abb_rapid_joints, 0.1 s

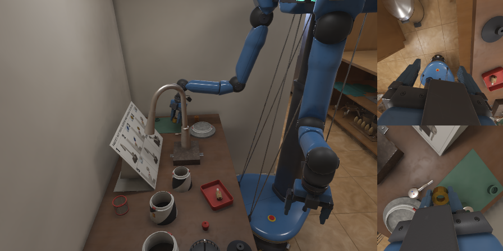R joints 19 10 88 10 -83 -57, 541 -331 92, 29 8 -95, 61 -78 12, 39. L joints 50 7 102 0 -110 1, 331 520 146, 0 0 -100, 78 -62 0, 94. Torso joints 727. Base. Camera 803 867 780, -24 -82 -51, -95 30 -4
T_ROB_R: MoveAbsJ [18.5,9.8,87.7,9.7,-82.8,-57.3], vmax, fine, tool0;
T_ROB_R: g_MoveTo 38.8;
T_ROB_L: MoveAbsJ [50.5,7.5,102.4,-0.1,-110.0,1.0], vmax, fine, tool0;
T_ROB_L: g_MoveTo 94.0;
Set_torso [726.9];
Set_base [0.0,0.0,0.0];

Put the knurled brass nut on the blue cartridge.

T_ROB_R: MoveAbsJ [18.8,8.1,90.5,13.0,-82.1,-66.2], vmax, fine, tool0;
T_ROB_R: g_MoveTo 28.8;
Set_base [0.1,0.2,0.0];
